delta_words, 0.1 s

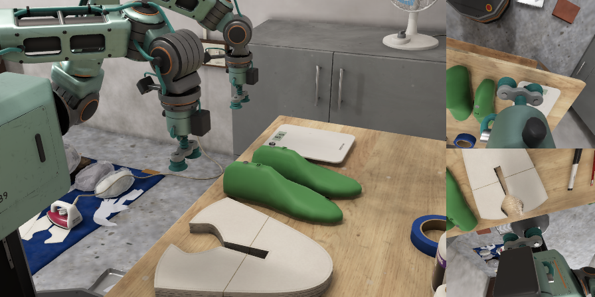R -83 417 764, 0 100 0, -45 0 -89, 40. L 24 496 1208, 0 100 0, 45 0 89, 40. Camera 637, -2 46 89, 100 4 0

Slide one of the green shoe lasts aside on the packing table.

R right 2 down 5 away 7 tipaway 2 tipright 2 L right 3 down 1 near 4 tipnear 1 ccw 3 tipleft 2
